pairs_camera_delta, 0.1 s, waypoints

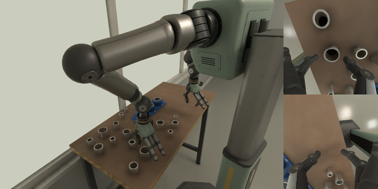R 343 56 1117, 6 90 43, 62 30 -72, 54, tips 0 -37 145, 23 103 129, 0 35 147, -23 103 129. L 15 253 797, 5 90 42, -64 -30 71, 66, tips 0 43 145, 23 -103 129, 0 -41 146, -23 -103 129. Base. Camera 645, -5 -90 -44

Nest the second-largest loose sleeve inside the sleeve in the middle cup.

R: position x=+0 y=+0 z=+1 rotation rx=+0.1 ry=+0.5 rz=+0.6 grip=-1 thumb thumb_x=+0 thumb_y=+1 thumb_z=+0 index index_x=+0 index_y=+0 index_z=+0 middle middle_x=+0 middle_y=+0 middle_z=+0 ring ring_x=+0 ring_y=+0 ring_z=+0 | L: position x=+0 y=+1 z=+1 rotation rx=-0.1 ry=+0.4 rz=-0.2 grip=+1 index index_x=+0 index_y=+0 index_z=+0 middle middle_x=+0 middle_y=-1 middle_z=+0 ring ring_x=+0 ring_y=+0 ring_z=+0 | base forward=+0 left=+0 turn_left=+0.0
